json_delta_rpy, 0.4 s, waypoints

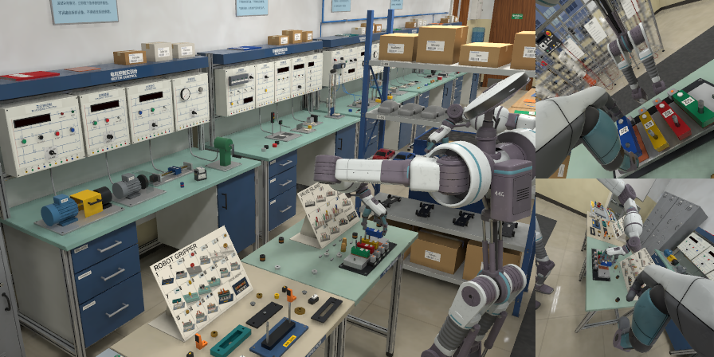R 598 -401 383, 0 0 -100, 17 99 0, 22, tips 24 29 133, 25 88 135, 9 54 92. L 532 59 107, 2 -2 -100, 91 42 1, 52, tips 21 -9 153, 21 -107 155, 9 -55 79. Base. Camera -1105 1653 1169, 81 -49 -34, -52 -86 0

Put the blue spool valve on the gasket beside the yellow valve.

{"right": {"position": {"x": -0.5, "y": 0.1, "z": 0.4}, "thumb": {"thumb_x": 0.0, "thumb_y": 0.0, "thumb_z": -0.1}, "index": {"index_x": -0.1, "index_y": 0.0, "index_z": -0.1}, "middle": {"middle_x": 0.0, "middle_y": -0.6, "middle_z": -0.3}}, "left": {"position": {"x": -0.7, "y": 0.3, "z": -9.7}, "rotation": {"roll": 0.0, "pitch": -0.1, "yaw": 0.0}, "grip": 0.31, "thumb": {"thumb_x": 1.6, "thumb_y": -25.6, "thumb_z": -2.0}, "index": {"index_x": 2.4, "index_y": 24.8, "index_z": -2.0}, "middle": {"middle_x": 0.0, "middle_y": 0.0, "middle_z": -0.1}}, "base": {"forward": 0.1, "left": -0.1, "turn_left": 0.0}}
